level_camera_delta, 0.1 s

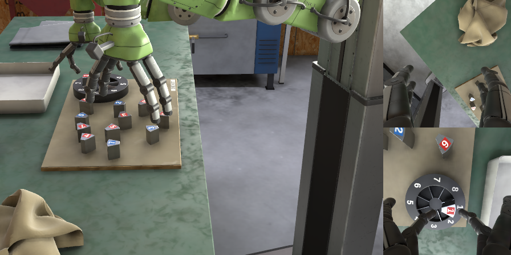R -310 649 1588, 1 99 -10, -100 0 -9, 126, tips 18 -98 131, 18 104 128, -18 31 147, -18 -31 147. L -113 438 922, 0 100 0, -84 0 54, 126, tips 18 74 147, 18 -74 147, -18 -74 147, -18 74 147. Base. Camera 739, 0 47 88, 100 -1 0

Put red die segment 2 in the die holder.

R520493489500458500500t500500500i500500501m500501500r500500500 L500500500500500500500
